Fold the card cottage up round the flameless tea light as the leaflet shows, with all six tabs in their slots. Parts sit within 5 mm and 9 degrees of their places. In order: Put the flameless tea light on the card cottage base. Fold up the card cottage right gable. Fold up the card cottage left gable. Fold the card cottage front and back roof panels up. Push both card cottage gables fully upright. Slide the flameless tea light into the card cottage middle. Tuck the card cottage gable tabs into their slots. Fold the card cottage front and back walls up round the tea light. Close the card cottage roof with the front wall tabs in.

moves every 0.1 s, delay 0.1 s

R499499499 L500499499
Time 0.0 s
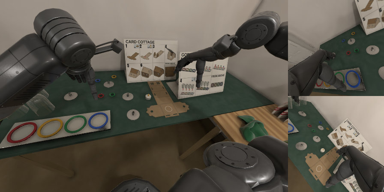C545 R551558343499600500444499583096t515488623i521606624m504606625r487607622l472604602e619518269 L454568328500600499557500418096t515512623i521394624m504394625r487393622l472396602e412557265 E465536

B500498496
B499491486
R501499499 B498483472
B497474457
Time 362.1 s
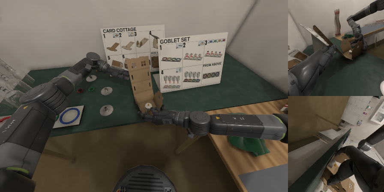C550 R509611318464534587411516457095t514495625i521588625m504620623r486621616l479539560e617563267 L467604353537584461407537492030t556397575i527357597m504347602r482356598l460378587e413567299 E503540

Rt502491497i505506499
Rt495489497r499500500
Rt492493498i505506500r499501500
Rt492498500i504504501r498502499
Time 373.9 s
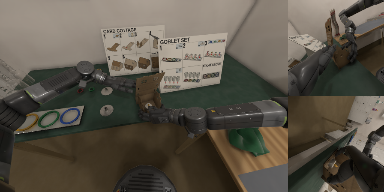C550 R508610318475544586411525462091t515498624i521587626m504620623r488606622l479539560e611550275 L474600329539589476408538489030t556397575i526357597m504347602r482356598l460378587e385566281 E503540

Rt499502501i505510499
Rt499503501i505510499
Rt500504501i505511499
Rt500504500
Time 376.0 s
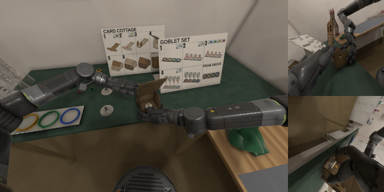C550 R508610318476544587412527462089t515499625i520586625m504620623r488606622l479539560e610549276 L475600326539590478408537489030t556397575i526357597m504347602r482356598l460378587e383566279 E503540

Rt501509499i506508500
Ri507509500
Rt500501500i506510499
Rt500495501i507510499
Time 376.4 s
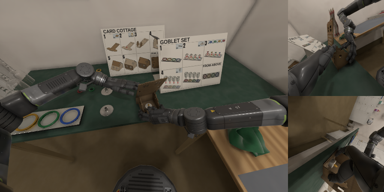C550 R508610318476543587412527462081t516507624i520587626m504620623r488606622l479539560e610549276 L475600326539590478408537489030t556397575i526357597m504347602r482356598l460378587e383566280 E503540

hold
hold
Rt499497500i501501500
Ri501502500
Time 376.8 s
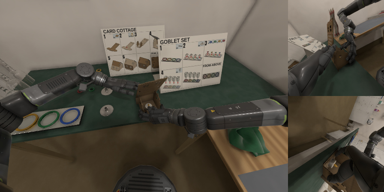C550 R508610318476543587412527462087t516502625i521587625m504620623r488606622l479539560e610549276 L475600326539590478408537489030t556397575i526357597m504347602r482356598l460378587e383566280 E503540

Ri502502500
Rt500501500i504504500
Ri506506500
Rt500504500i506508499
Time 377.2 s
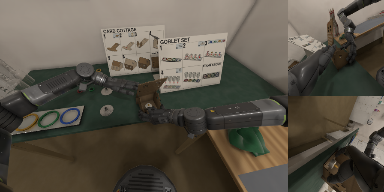C550 R508611317476544587412527462088t515500624i519586625m504620623r488606622l479539560e610549276 L475600326539590478408537489030t556397575i526357597m504347602r482356598l460378587e383566279 E503540

Rt501506500i507509499
Rt501507500i507510499
Rt501506500
R501504498
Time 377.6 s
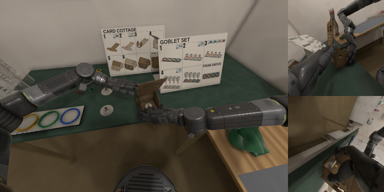C550 R508610318476543587412527462085t516504624i520587625m504620623r488606622l479539560e610549276 L475600326539590478408537489030t556397575i526357597m504347602r482356598l460378587e383566279 E503540

Rt500501500i507508500
Rt499497500i506507500
hold
hold
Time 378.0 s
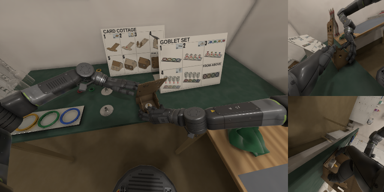C550 R508610318476543587412527462084t516505624i521587625m504620623r488606622l479539560e610549276 L475600326539590478408537489030t556397575i526357597m504347602r482356598l460378587e383566279 E503540

Rt499497500i501501500
Ri501502500
Ri502503500
Rt499500500i504505500
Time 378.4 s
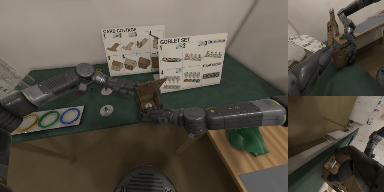C550 R508611318476544587412527462087t515501624i519586625m504620623r488606622l479539560e610549276 L475600326539590478408537489030t556397575i526357597m504347602r482356598l460378587e383566279 E503540

Rt500502500i506506500
Rt500504500i506507500
Rt500506500 L501500497
Rt500506500i506508500 L501500496501500500500
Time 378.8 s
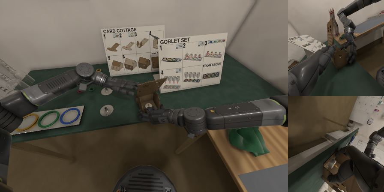C550 R508610318476543587412527462086t515503624i520587625m504620623r488606622l479539560e610549276 L475600326539590478408537489030t556397575i526357597m504347602r482356598l460378587e383566279 E503540

Ri506509500 L501501495
L501500496502499500500
Rt500501501i507510499 L502501496
Rt500499501
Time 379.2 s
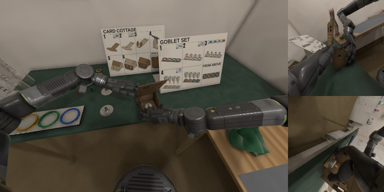C550 R508610318476543587412527462084t515505624i520587626m504620623r488606622l479539560e610549276 L475601325539590480408538488030t556397575i525356597m504347602r482356598l460378587e382566278 E503540

Rt500498501 L502500496501501500500
Rt500498500i501501500
Rt500499499 L502500497501500501500
Ri502503499 L501500498501500501500
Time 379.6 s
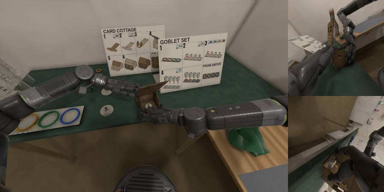C550 R508610317476544587412527462086t515503625i520586625m504620623r488606622l479539560e610549276 L476601325540590481408538489030t556397575i524356596m504347602r482356598l460378587e382566278 E503540

Ri504505499
Ri506507500
Ri506508500
Ri506507500 L501499499
Ri506507500 L500498501499502500500
Ri506507500 L499497503
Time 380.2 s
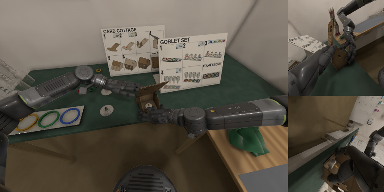C550 R508610318476543587412527462086t516502624i520587625m504620623r488606622l479539560e610549276 L476601324539590481408538488030t556397575i524356596m504347602r482356598l460378587e382566278 E503540

Ri506507500 L499497504499502500500i502500500
L500497503
Li501500500
Rt500501501i506507500 L500499500
